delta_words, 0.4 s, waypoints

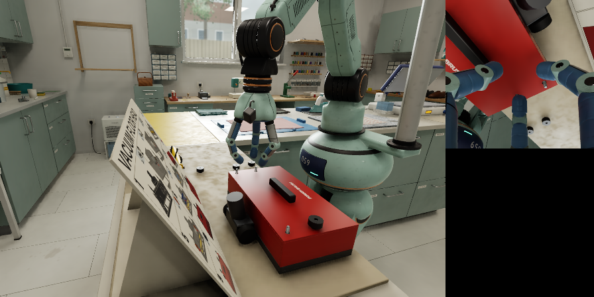R 73 197 512, 0 100 1, -71 -1 70, 41, tips 0 -28 147, 24 14 147, -25 14 147. Base. Camera 353, 1 33 94, 100 -2 0

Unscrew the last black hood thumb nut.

R right 63 down 2 near 105 cw 30 open 1t500500500i500500500m500500500 B500500500
